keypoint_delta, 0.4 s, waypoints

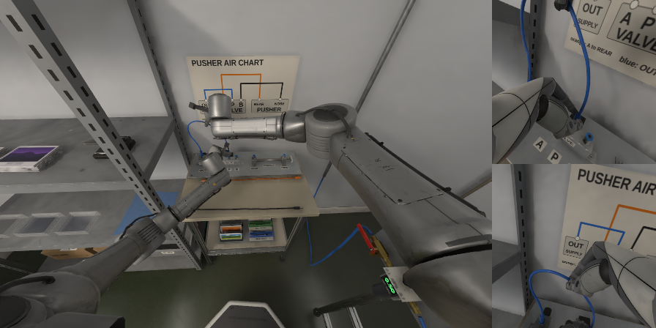R -178 392 675, -42 88 24, 7 -23 97, 0, tips 17 43 135, 18 56 136, 7 49 67, -11 46 60. L -99 572 675, 53 61 58, 74 0 -67, 2, tips 16 -37 133, 18 -61 135, 7 -49 68, -11 -46 60. Base. Head 3 44. Camera 666, 0 70 72, 100 0 0

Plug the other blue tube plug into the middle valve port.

R500503501t501515496i502487496m500500500r500500500 L500503500497501503504501497t501490497i502511496m500500500r500500500 B500500500
